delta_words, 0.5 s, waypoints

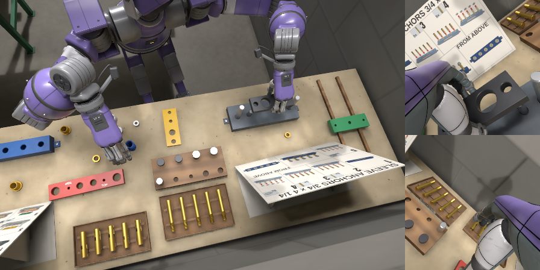R -207 671 201, 0 100 0, 41 0 -91, 96, tips 15 -12 123, 21 106 124, 4 106 125, -13 107 122. L 287 786 389, 2 100 0, -21 0 98, 50, tips 15 -16 124, 24 -80 125, 7 -80 125, -10 -43 56. Base. Camera 920, 4 95 31, 100 -4 0

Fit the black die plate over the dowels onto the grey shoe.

R right 0 L down 39 away 2 tipaway 0 close 15t503465490i498519496m499519495r500500500
